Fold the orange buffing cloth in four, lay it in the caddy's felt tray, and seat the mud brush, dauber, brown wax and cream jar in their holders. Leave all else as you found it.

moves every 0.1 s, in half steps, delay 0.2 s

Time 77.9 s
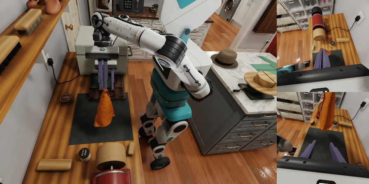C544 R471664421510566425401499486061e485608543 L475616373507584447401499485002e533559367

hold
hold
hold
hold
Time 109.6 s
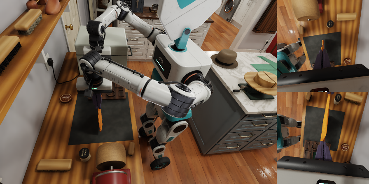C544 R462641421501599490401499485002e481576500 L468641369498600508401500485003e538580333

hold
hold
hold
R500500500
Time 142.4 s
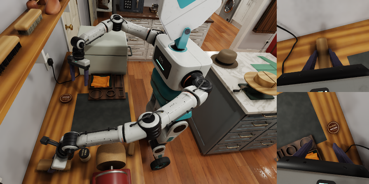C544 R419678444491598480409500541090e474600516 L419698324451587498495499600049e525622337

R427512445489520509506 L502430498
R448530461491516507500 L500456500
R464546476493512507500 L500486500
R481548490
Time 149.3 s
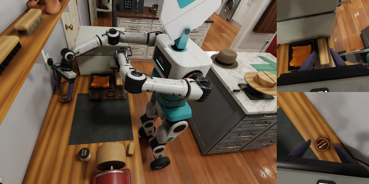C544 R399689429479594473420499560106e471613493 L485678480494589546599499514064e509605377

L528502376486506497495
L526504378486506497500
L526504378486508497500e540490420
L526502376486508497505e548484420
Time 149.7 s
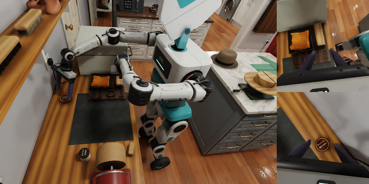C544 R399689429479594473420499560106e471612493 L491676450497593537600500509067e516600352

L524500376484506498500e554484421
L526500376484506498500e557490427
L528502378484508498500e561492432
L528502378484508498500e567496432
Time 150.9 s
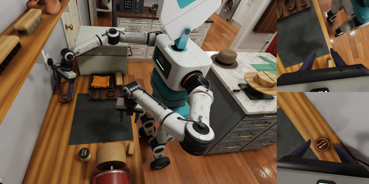C544 R399689429479594473420499560106e471613493 L509677371501600509600500495065e562600311

L518524419492504499500
L511540445492502499500
L505546468
L504542484
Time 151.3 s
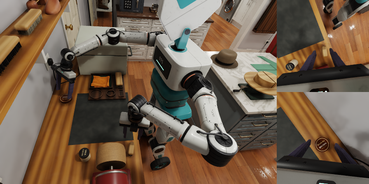C544 R399689429479594473420499560106e471613493 L513680353500600504600500492059e574603308

L501530494498500500503
hold
L500504500
hold
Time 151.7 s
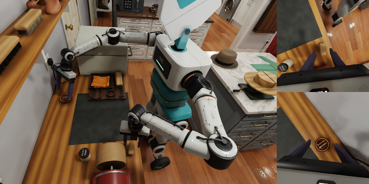C544 R399689429479594473420499560106e471613493 L514689349501600501600499492059e575606308

L500500500500500500496
hold
hold
L500500502500500500506
hold
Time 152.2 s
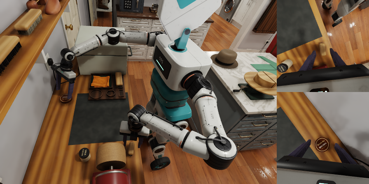C544 R399689429479594473420499560106e471613493 L514689349501600501600499492062e575607308

L500500500
hold
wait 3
L500520496500502500500
L501540494
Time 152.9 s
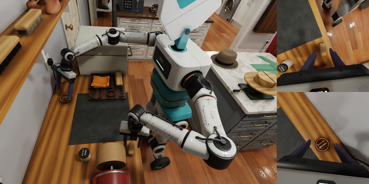C544 R399689429479594473420499560106e471613493 L514689349501600501600499492058e575606308

L501546494
L498540498500500500486
L500532500
L500524500
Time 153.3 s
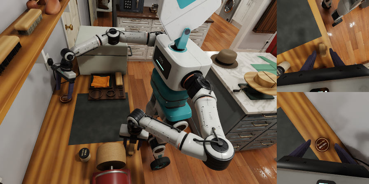C544 R399689429479594473420499560106e471613493 L514696348501600501600499491058e573609308

L500514500e498498500
Le498492500
hold
L500500500500500500476
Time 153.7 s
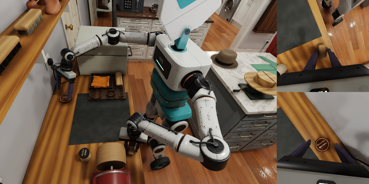C544 R399689429479594473420499560106e471612493 L514701348501600501600499491044e572609308

hold
L500500500
hold
L500496500
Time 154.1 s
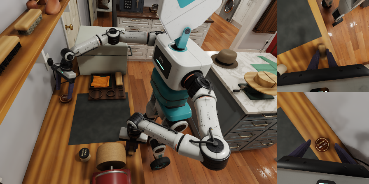C544 R399689429479594473420499560106e471612493 L514701348501600501600499491029e572609308

L500474500
L500450500
L500436500
L500436500
L500460500
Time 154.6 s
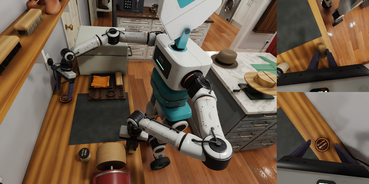C544 R399689429479594473420499560106e471612493 L514695348501600501600499491029e574608308

hold
hold
L500500500
L500494502
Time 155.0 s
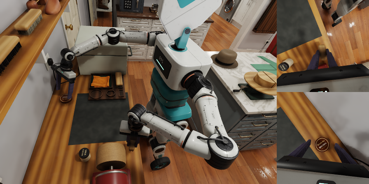C544 R399689429479594473420499560106e471612493 L514687348501600501600499491029e575606308

L497470510
L491450525
L478456560500496500500e448468515
L463474593500494500500e411464527
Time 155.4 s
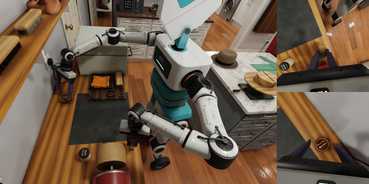C544 R399689429479594473420499560106e471612493 L513682349501600501600499491029e574604308

L455490612500494500500e389468541
L452496618502492500500e386472553
L450500620502492500500
L450502622502492500500
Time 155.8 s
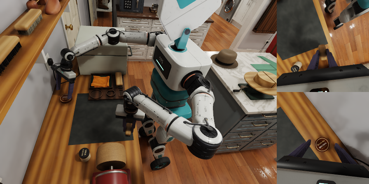C544 R399689429479594473420499560106e471613493 L505677370501600500600499495029e551597317

L452502622502492502500
L456500620502490502500e413492588
L466500623502490502500e422490597
L477500628502490502500e432494600
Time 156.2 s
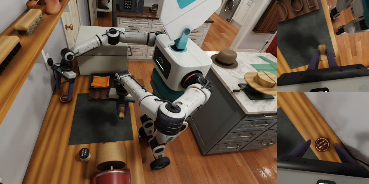C544 R399689429479594473420499560106e471612493 L494678396501600501600499501029e529595335

L491500628502492500500e444496601
L500500627502492500500
L502500623502492502500
L504504617502492502500
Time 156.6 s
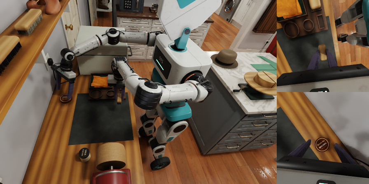C544 R399689429479594473420499560106e471613493 L491678420501600501600499508029e518593352

L504512601502494500500e479510592
L502524581502496500500e487512575
L499538550502496502500
L498546522
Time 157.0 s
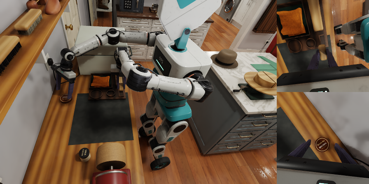C544 R399689429479594473420499560106e471612493 L491679447501600501599499514029e510596378

L497542506
L498532500
L500520500
L500512500
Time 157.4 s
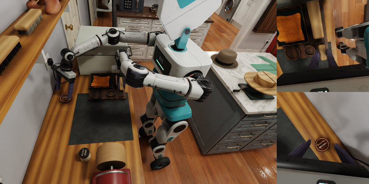C544 R399689429479594473420499560106e471612493 L491688452500600501599499515029e509601382

L500506500
hold
hold
hold
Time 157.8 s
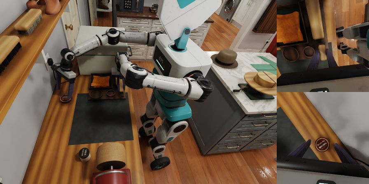C544 R399689429479594473420499560106e471612493 L491691452500600502599500515029e509602382

hold
L500508500
L500516498
L502520500
L502520500
L500522500
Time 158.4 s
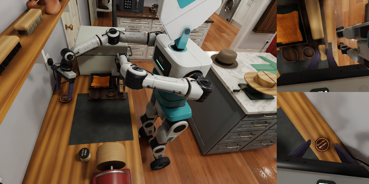C544 R399689429479594473420499560106e471612493 L491693452500600501599500515029e508603382

L498522500
hold
L500508500
hold
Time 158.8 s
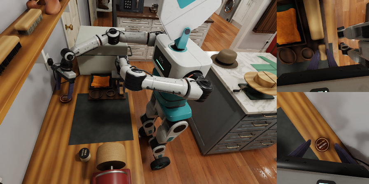C544 R399689429479594473420499560106e471612493 L491697452500600501599499515029e508605383

hold
L500508500500500500515
hold
hold
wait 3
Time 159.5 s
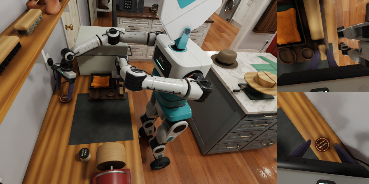C544 R399689429479594473420499560106e471613493 L491698452500600501599499515044e508606383

R500510500 L500482500500498500500
R500528500 L500452500500496500500e505468494
R500542498 L498424496500488500503e509448489
R500542498 L495406485500476500500
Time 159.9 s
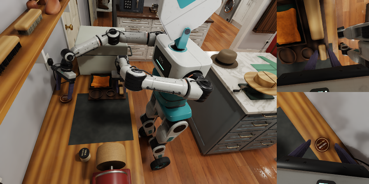C544 R399691429479594473420499560106e471613493 L491695452500600501599499516044e508605383

R498536498500500500489 L488414459500464500504
R498530500 L475444423500456500500
R500520500500500500464 L466472396500452498504
R500508500 L463490384500450498500e523488414
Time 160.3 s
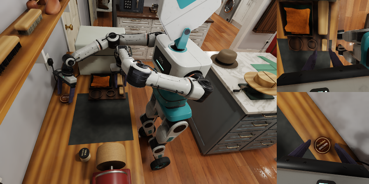C544 R399700428479594473420499559095e472619490 L488676444499600502592500540051e512593373

L463498384500448498503e528488418
L461500384498446500500
L461498384498444500504
L463498384498444500500
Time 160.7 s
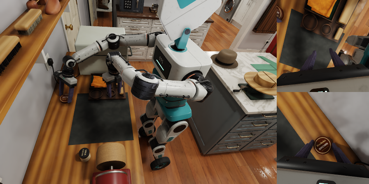C544 R399701428479594473420499559081e472620490 L480675418499600502569499573058e518591354

R500490500 L465500386498444500503e534500443
R500466500 L465502388500442500500e531500451
R498440500 L465502388500442500504e530500457
R500426500 L465502384498444500500
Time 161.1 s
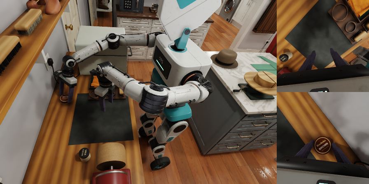C544 R399698428479594473420499559081e472618491 L471675393499600502532499595065e525591341

R502442500 L463500384498446500503
R502472500 L461502384498446500500
L461502386498448500504
L463502388498452500500e507510491
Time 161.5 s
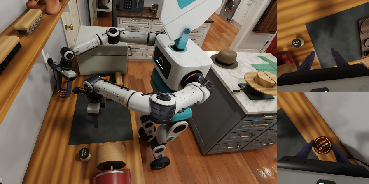C544 R399687428479594473420499559081e471611493 L463675368499600501490499599072e530594334

L468504396500458502500e501510494
L473510409500464502500
L479524426498472500504
L483538450498478500500
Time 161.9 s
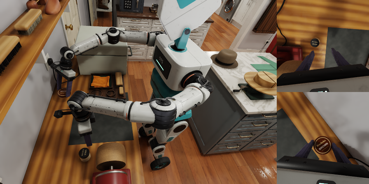C544 R399687428479594473420499559081e471611493 L457676347499600501461499592076e531596332

L487544473498486502500
L493542489
R500498500 L498530500
L500514502
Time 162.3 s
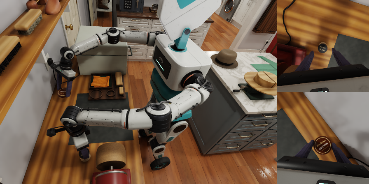C544 R399687428479594473420499559081e471611493 L454685337499600500448499585080e528603333

hold
hold
R526488497500496500500
R555478493500488500500
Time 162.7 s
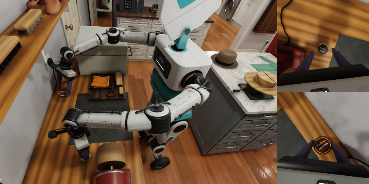C544 R399687428479594473420499559081e471611493 L454687337498600500448499585080e528604333

R581482494500468500500
R599494490500448498500
R606498486500438498500
R606500486500434498500
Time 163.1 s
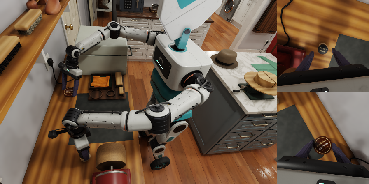C544 R412683427483594470411498545081e471607502 L454687337498600500448499586080e528604333

R604498486500432498500e504500524
R601498492500432498500e502498516
R593498513500432498500
R583500538500432498500
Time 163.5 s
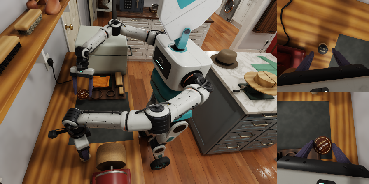C544 R435683425499594466400498497081e472606511 L454687337498600500448499586080e528604333

R550504565500438498500
R516506578500448498500
R499518566500462496500
R497530546500474498500
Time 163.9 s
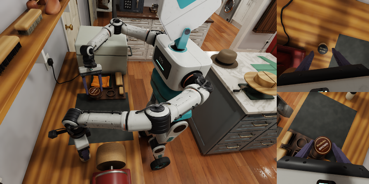C544 R449683435515594469412498452081e474607519 L454687337498600500448499586080e528604333

R498532524502486500500
R497528506
R498522498
R498514498500500500500
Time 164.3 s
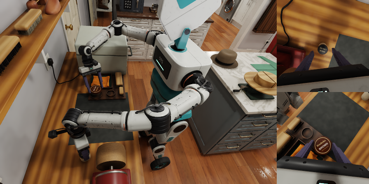C544 R449690444521594473422499438081e475612523 L454687337498600500448499586080e528604333

R500506500
hold
hold
hold
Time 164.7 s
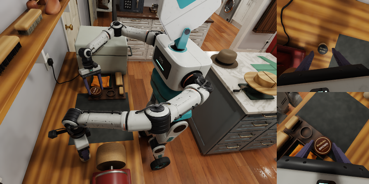C544 R449692443521594473422499438081e475613522 L454687337498600500448499586080e528604333

hold
R500508500
R500516500
R500520500
R500518500
R500516500
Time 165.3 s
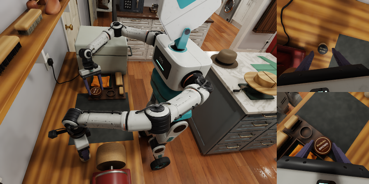C544 R449694444521594473422499438081e474614522 L454687337498600500448499586080e528604333

R500514500
hold
hold
hold
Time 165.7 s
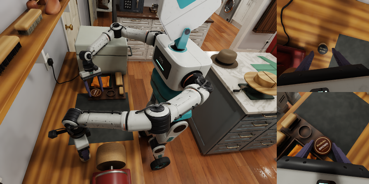C544 R449697443521594472422499438081e474615522 L454687337498600500448499586080e528604333

R500508500500500500514
hold
hold
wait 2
R500500500
